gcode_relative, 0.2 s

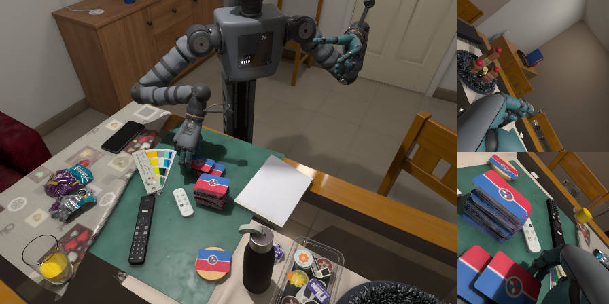R 349 -278 52, -4 -6 -100, 82 -57 0, 56, tips 15 11 125, 22 82 126, 6 81 125, -10 40 64, -21 39 58. L 365 130 392, 15 -99 6, -99 -14 10, 96, tips 15 12 123, 21 -106 124, 4 -106 125, -13 -107 122, -28 -104 102. Camera 1088 -322 789, -70 16 -70, 23 97 -1

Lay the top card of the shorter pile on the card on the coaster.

T1 G91 G1 X0.0 Y0.2 Z6.6 A0.0 B0.0 C0.0 S52.0
